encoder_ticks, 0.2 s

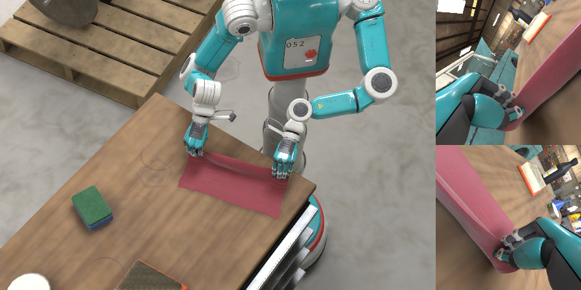R joints -5 28 23 133 18 -98 26, 275 -295 37, 2 -1 -100, 87 -49 2, 0, tips 9 22 83, 14 32 82, 1 31 83, -9 30 80, -18 30 72. L joints 66 8 -93 95 -1 -60 81, 370 -124 39, 42 -24 -88, -76 43 -48, 0, tips 10 -19 82, 14 -28 81, 2 -28 83, -8 -29 80, -18 -30 72. Torso joints 495. Camera 1287 -394 1522, -57 8 -82, 16 99 -1
1996,2367,2308,3566,2253,937,2343,0,9,22,83,14,32,82,1,31,83,-9,30,80,-18,30,72,2798,2134,987,3124,2037,1362,2964,0,10,-19,82,14,-28,81,2,-28,83,-8,-29,80,-18,-30,72,495

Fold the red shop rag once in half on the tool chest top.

1960,2350,2306,3583,2241,946,2346,0,12,44,75,13,21,77,3,25,80,-8,29,80,-18,30,72,2775,2148,977,3148,2007,1351,2976,0,11,-35,77,12,-20,77,4,-24,80,-8,-28,80,-17,-30,72,495
